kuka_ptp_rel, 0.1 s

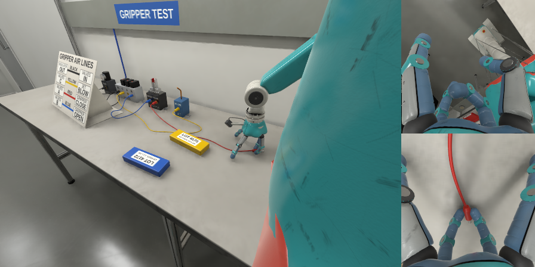R joints 2 79 -50 91 72 -51 132, 210 -572 14, -12 -4 -99, -46 -88 9, 94, tips 0 -95 109, 95 0 109, 0 13 125, -17 0 126. L joints 112 32 -58 74 -69 114 -16, 415 47 599, 0 0 -100, 0 -100 0, 50, tips 0 32 123, 73 0 123, 0 -32 123, 17 0 79. Torso joints 663. Base. Head -57 35. Camera 123 -73 414, 44 -69 -58, -84 -54 0

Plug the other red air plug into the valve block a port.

R: PTP_REL {A1 -0.03, A2 0.06, A3 0.00, A4 0.12, A5 -0.05, A6 0.00, A7 0.11}
R: GRIP(100.0)
L: PTP_REL {A1 -0.02, A2 0.09, A3 0.03, A4 0.12, A5 0.03, A6 0.00, A7 0.05}
L: GRIP(49.4)
